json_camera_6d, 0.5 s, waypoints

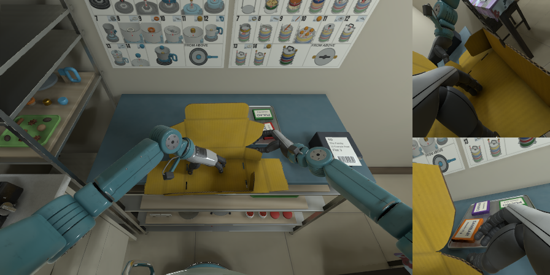R 178 26 723, -83 23 51, 16 -78 61, 25, tips 15 27 125, 21 67 125, 4 67 126. L -2 115 679, 0 55 84, -99 9 -5, 91, tips 15 6 124, 21 -99 125, 4 -100 125. Base. Head 0 52. Camera 622, 0 -62 -79
{"right": {"position": [0.178, 0.026, 0.723], "rotation": [-0.540, -0.585, -0.604, 0.162, -0.777, 0.608], "gripper": 0.025, "thumb": [0.015, 0.027, 0.125], "index": [0.021, 0.067, 0.125], "middle": [0.004, 0.067, 0.126]}, "left": {"position": [-0.002, 0.115, 0.679], "rotation": [0.100, 0.831, -0.547, -0.995, 0.086, -0.051], "gripper": 0.091, "thumb": [0.015, 0.006, 0.124], "index": [0.021, -0.099, 0.125], "middle": [0.004, -0.100, 0.125]}, "base": [0.000, 0.000, 0.000], "head": [0.001, 0.908]}

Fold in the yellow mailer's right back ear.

{"right": {"position": [0.157, 0.054, 0.702], "rotation": [-0.422, -0.583, -0.695, 0.065, -0.784, 0.618], "gripper": 0.026, "thumb": [0.015, 0.027, 0.124], "index": [0.021, 0.066, 0.125], "middle": [0.004, 0.067, 0.126]}, "left": {"position": [-0.005, 0.124, 0.687], "rotation": [0.106, 0.825, -0.555, -0.994, 0.082, -0.069], "gripper": 0.088, "thumb": [0.019, 0.003, 0.124], "index": [0.021, -0.099, 0.125], "middle": [0.004, -0.101, 0.126]}, "base": [0.000, 0.000, 0.000], "head": [0.002, 0.908]}
